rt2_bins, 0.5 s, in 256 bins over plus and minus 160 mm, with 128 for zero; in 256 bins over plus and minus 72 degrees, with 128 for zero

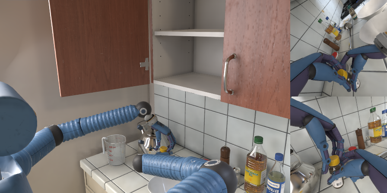R 794 355 90, 56 70 -45, 80 -60 6, 41, tips 16 17 145, 24 73 144, 5 72 144, -10 36 58. L 795 347 137, 4 6 -100, -64 77 2, 51, tips 15 -9 144, 23 -74 142, 6 -76 142, -10 -75 138. Camera -31 -595 783, 59 76 -27, 79 -62 -3

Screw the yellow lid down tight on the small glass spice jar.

0 128 128 128 128 128 128 197 128 128 128 128 128 128 128 128 128 128 128 128 130 136 129 123 132 106 207 128 110 129 128 138 125 128 132 127 128 131 128
